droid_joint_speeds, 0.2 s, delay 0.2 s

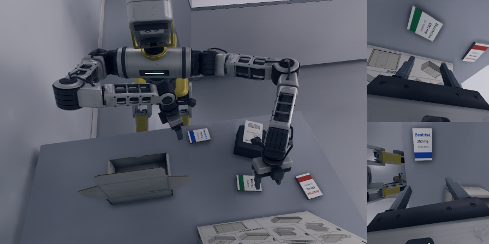R joints 113 5 -96 111 -73 71 -9, 281 84 120, 1 15 -99, 92 39 7, 87. L joints 122 62 -122 90 91 -76 36, 515 406 130, 27 12 -95, -20 98 7, 65. Torso joints 289. Base. Camera 787 101 887, -57 2 -82, 1 100 1

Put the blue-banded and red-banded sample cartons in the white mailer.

[-0.20, -0.32, -0.24, -0.15, -0.25, -0.31, 0.41, 0.21, -0.10, 0.30, 0.09, -0.48, 0.08, -0.06, -0.69, 0.31, 0.000, 0.000, 0.000, 0.00]
